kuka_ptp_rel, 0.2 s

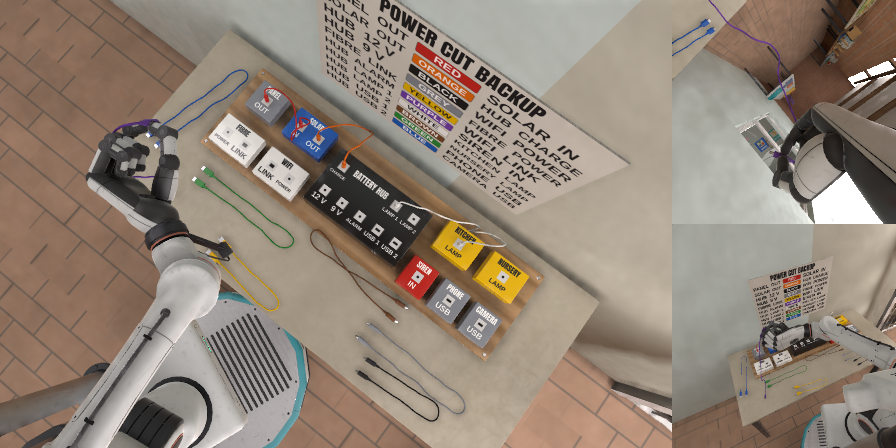R joints -31 -18 124 -67 -67 -14, 405 454 536, 60 80 10, -75 60 -28, 0, tips 25 54 155, 26 79 157, 10 64 89, -15 61 79, -32 60 72. Torso joints 487. Base. Camera 529 49 1277, 7 13 -99, 86 -51 0

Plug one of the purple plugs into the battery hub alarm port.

PTP_REL {A1 2.00, A2 -0.36, A3 3.26, A4 2.15, A5 0.81, A6 -1.32}
GRIP(0.3)
